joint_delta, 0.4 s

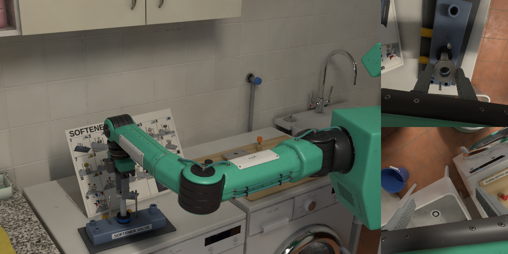R joints 82 66 -62 121 98 -109 56, 460 -332 215, 0 0 -100, 0 100 0, 110. L joints 87 115 -82 94 -88 95 -97, 263 767 150, 1 -1 -100, -97 -23 -1, 41. Torso joints 604. Base. Camera -1030 911 869, 90 -25 -37, -26 -97 2

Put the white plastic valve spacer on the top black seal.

R501500500500500500500500 L498500492501500489500488
